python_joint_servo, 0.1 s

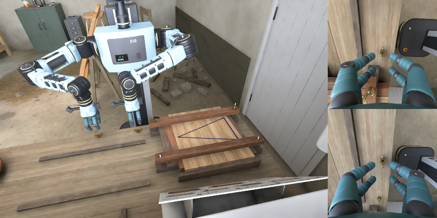R joints 73 59 -80 117 80 -90 -124, 419 -218 87, 0 0 -100, -100 -2 0, 30, tips 19 -23 131, 19 23 131, -19 23 131, -19 -23 131. L joints 98 11 -107 91 -82 75 -100, 434 -19 88, 0 0 -100, -100 -3 0, 29, tips 18 22 131, 19 -23 131, -19 -23 131, -19 23 131. Torso joints 578. Base. Camera 1121 26 676, -78 11 -62, 19 98 -6
right.servo_j([1.274, 1.035, -1.391, 2.049, 1.397, -1.572, -2.158])
right.gripper.move(0.030)
right.move_thumb(0.019, -0.023, 0.131)
right.move_index(0.019, 0.023, 0.131)
right.move_middle(-0.019, 0.023, 0.131)
right.move_ring(-0.019, -0.023, 0.131)
left.servo_j([1.715, 0.195, -1.870, 1.593, -1.431, 1.303, -1.751])
left.gripper.move(0.029)
left.move_thumb(0.018, 0.022, 0.131)
left.move_index(0.019, -0.023, 0.131)
left.move_middle(-0.019, -0.023, 0.131)
left.move_ring(-0.019, 0.023, 0.131)
torso.move(0.578)
base.move(0.000, 0.000, 0.000)

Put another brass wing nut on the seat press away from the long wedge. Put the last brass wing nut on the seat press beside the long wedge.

right.servo_j([1.262, 1.034, -1.399, 2.045, 1.384, -1.559, -2.160])
right.gripper.move(0.028)
right.move_thumb(0.019, -0.022, 0.131)
right.move_index(0.019, 0.021, 0.131)
right.move_middle(-0.019, 0.021, 0.131)
right.move_ring(-0.019, -0.021, 0.131)
left.servo_j([1.707, 0.194, -1.877, 1.596, -1.446, 1.289, -1.761])
left.gripper.move(0.024)
left.move_thumb(0.018, 0.018, 0.131)
left.move_index(0.019, -0.018, 0.131)
left.move_middle(-0.019, -0.018, 0.131)
left.move_ring(-0.019, 0.018, 0.131)
